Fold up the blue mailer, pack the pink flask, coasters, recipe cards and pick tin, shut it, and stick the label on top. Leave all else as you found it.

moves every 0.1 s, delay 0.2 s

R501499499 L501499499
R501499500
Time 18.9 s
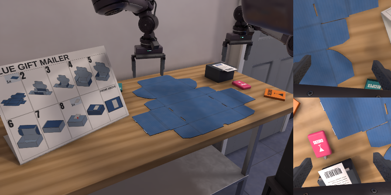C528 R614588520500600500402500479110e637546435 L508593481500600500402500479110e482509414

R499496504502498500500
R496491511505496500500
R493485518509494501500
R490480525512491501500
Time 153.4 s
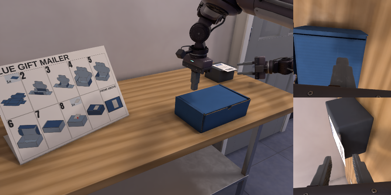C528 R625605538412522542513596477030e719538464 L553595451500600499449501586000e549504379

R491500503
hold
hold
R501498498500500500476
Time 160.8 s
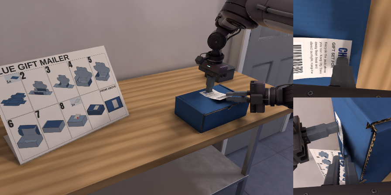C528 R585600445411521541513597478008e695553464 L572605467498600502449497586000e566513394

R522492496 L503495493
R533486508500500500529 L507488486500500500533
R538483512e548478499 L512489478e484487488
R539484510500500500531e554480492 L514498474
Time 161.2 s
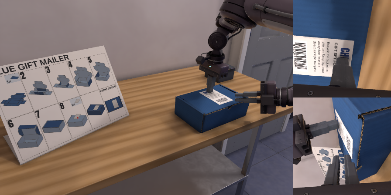C528 R594596444411522541513597477021e706553463 L573603465498600502448497586000e563511392

R540484510e553476488 L510508481
R538483512500500500510 L503514492
R531487511 L499511498
R522491509e531481484 L500503498
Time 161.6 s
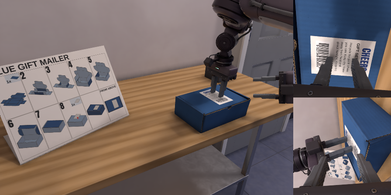C528 R612589449412522541513596477060e729542458 L578605458498600503448497586033e558511388

R511495504e518491489 L504496491
R503498500 L507490485
L506496488
R500499498 L504508492
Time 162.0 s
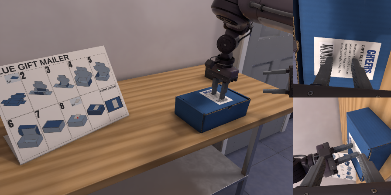C528 R618587452412522541513596477060e738537454 L579603455498600502449497586033e556509387

L502510496
L499501498500500500503
L493485495
L484469490500500500512e491477487
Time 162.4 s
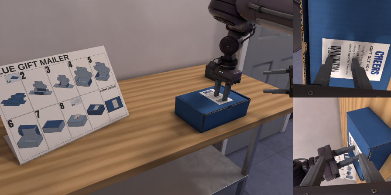C528 R618587452412522541513596477060e738536453 L580605453498600502449497586033e555510386

L467467481e482475477
L453476473499500499510e476483470
L446480471e477487469
L447479473498500499505e484481470
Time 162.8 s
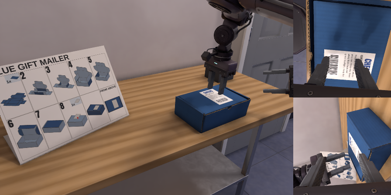C528 R618587452412522541513596477060e738537454 L567594446499600502449498586055e547501376

L457481478e491483478
L470486484e494490485
L485493490e497496493
L495497496
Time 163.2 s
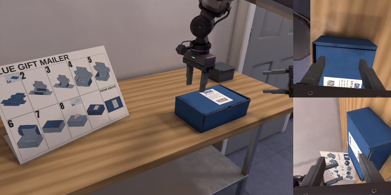C528 R618587452412522541513596477060e738536454 L548586437500600500449500586060e541495364

hold
hold
L501500499
hold
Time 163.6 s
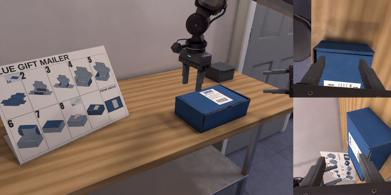C528 R618587452412522541513596477060e738536454 L547585436500600500449500586060e541494363

L501500499
hold
hold
hold
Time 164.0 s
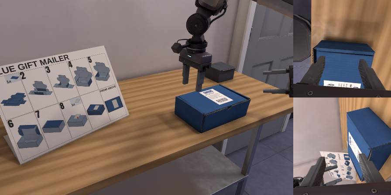C528 R618587452412522541513596477060e738536454 L547586436499600500449500586060e541494364

L500500499
hold
hold
hold
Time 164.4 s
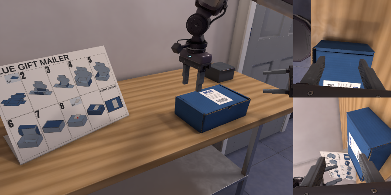C528 R618587452412522541513596477060e738536454 L547586436499600500449500586060e541495364

done
